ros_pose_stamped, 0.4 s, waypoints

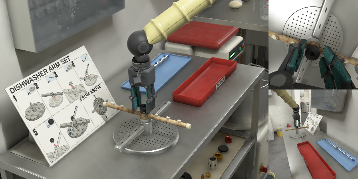R 652 189 135, 0 0 -100, 100 6 0, 43. Camera -93 1357 906, 49 -74 -46, -85 -53 -6
pose: {position: {x: 0.6517, y: 0.1889, z: 0.1348}, orientation: {x: -0.686, y: -0.727, z: 0.001, w: 0.002}}
gripper: {position: 0.0426}

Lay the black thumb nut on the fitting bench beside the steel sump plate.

pose: {position: {x: 0.6508, y: 0.1901, z: 0.1351}, orientation: {x: -0.687, y: -0.727, z: 0.001, w: 0.000}}
gripper: {position: 0.0000}
